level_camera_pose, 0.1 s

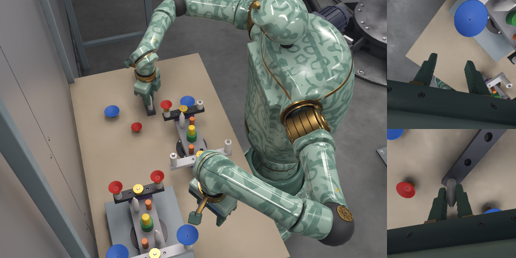R -154 1149 981, 0 100 0, 39 0 92, 16. L 50 960 446, 0 100 0, -73 0 68, 50. Base. Camera 1223, 1 80 59, 100 -1 0
R462787495500600500539500592016 L513740362500600500427500568050 B500500500

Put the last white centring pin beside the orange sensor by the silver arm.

R462782495500600500539500592000
